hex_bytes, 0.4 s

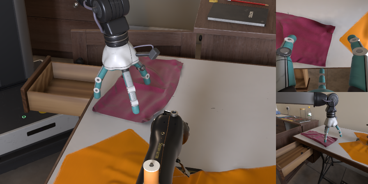R -32 637 975, 14 99 -5, -67 6 -74, 142, tips 0 -82 146, 71 41 147, -71 41 146. Camera 1458, 0 54 84, 100 0 0

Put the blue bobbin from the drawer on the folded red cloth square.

7C17E07EE7FD80075300F80082B8047E37ED7FC8387E5802
